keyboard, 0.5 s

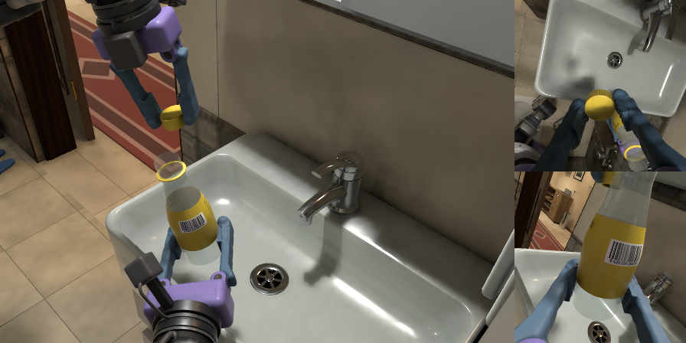R -56 445 409, 2 1 100, 97 -24 -1, 46. L -95 329 506, 28 96 0, 94 -28 -20, 31. Camera 1401, 2 64 77, 100 -3 0

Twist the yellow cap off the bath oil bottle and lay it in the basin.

R> a1 r3 s7 j19 x10 L> d38 f99 w44 i10 e39 j7 x31
